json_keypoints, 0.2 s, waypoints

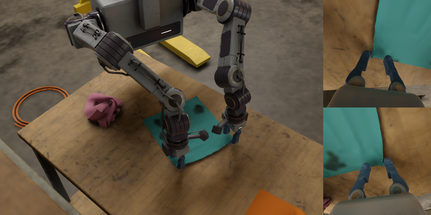R 475 -102 29, 0 0 -100, 100 1 0, 32. L 475 106 28, 0 0 -100, -100 0 0, 32. Base. Camera 1017 -397 927, -62 29 -73, 46 89 -4
{"right": {"points": [474.3, -102.1, 148.9, 448.7, -102.5, 28.9, 500.4, -102.1, 29.0]}, "left": {"points": [474.8, 105.8, 148.5, 449.3, 105.7, 28.4, 500.9, 105.9, 28.5]}, "base": [0.0, 0.0, 0.000]}

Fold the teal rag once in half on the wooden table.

{"right": {"points": [475.2, -102.7, 191.9, 449.4, -103.2, 71.9, 501.1, -102.8, 71.9]}, "left": {"points": [475.0, 105.8, 191.5, 449.3, 105.7, 71.5, 501.0, 105.9, 71.5]}}
